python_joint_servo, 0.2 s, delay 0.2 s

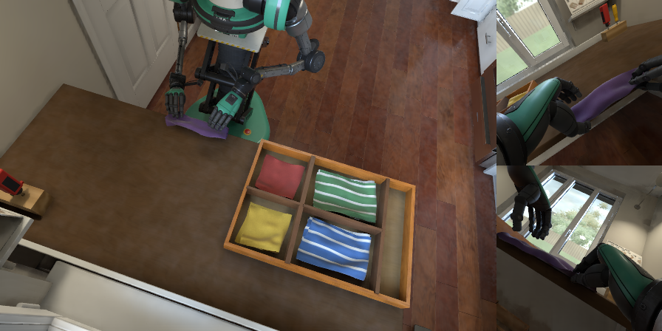R joints -22 9 -12 108 -17 32 17, 423 -78 745, 85 38 -38, 35 15 93, 0, tips 15 35 127, 20 51 126, 2 50 127, -13 48 122, -28 49 109. L joints -5 32 -24 137 3 -51 37, 421 77 778, 28 -29 -92, -93 17 -33, 56, tips 15 -12 124, 21 -82 125, 4 -82 125, -12 -83 122, -28 -84 110. Torso joints 189. Base. Camera 1098 355 1764, -47 -8 -88, -30 95 7
right.servo_j([-0.380, 0.149, -0.211, 1.879, -0.291, 0.564, 0.297])
right.gripper.move(0.000)
right.move_thumb(0.015, 0.035, 0.127)
right.move_index(0.020, 0.051, 0.126)
right.move_middle(0.002, 0.050, 0.127)
right.move_ring(-0.013, 0.048, 0.122)
right.move_little(-0.028, 0.049, 0.109)
left.servo_j([-0.080, 0.563, -0.415, 2.393, 0.060, -0.898, 0.640])
left.gripper.move(0.056)
left.move_thumb(0.015, -0.012, 0.124)
left.move_index(0.021, -0.082, 0.125)
left.move_middle(0.004, -0.082, 0.125)
left.move_ring(-0.012, -0.083, 0.122)
left.move_little(-0.028, -0.084, 0.110)
torso.move(0.189)
base.move(0.000, 0.000, 0.000)

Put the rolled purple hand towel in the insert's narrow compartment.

right.servo_j([-0.370, 0.147, -0.210, 1.871, -0.290, 0.566, 0.296])
right.move_thumb(0.018, 0.069, 0.115)
right.move_index(0.019, 0.037, 0.120)
right.move_middle(0.004, 0.041, 0.122)
right.move_little(-0.028, 0.050, 0.109)
left.servo_j([-0.255, 0.556, -0.356, 2.364, -0.067, -0.537, 0.659])
left.move_thumb(0.015, -0.011, 0.124)
left.move_index(0.021, -0.083, 0.125)
left.move_middle(0.004, -0.083, 0.125)
